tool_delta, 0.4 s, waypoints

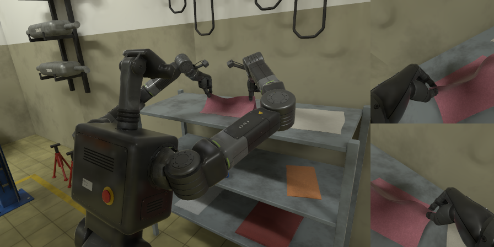R 278 313 1131, -9 97 21, 53 -14 83, 0, tips 16 38 125, 18 51 126, 7 45 63, -10 43 56, -22 42 51. L 95 311 1255, 23 97 0, -57 13 -81, 0, tips 16 -37 125, 18 -50 125, 6 -45 63, -10 -43 56, -22 -42 51. Camera 1289, -3 34 94, 100 9 0

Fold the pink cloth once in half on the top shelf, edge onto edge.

R511533445489501498500t501518494i502482493m500500500r499500500l500500500 L510467447511500502500t501482493i502517492m500500501r500500500l500500500
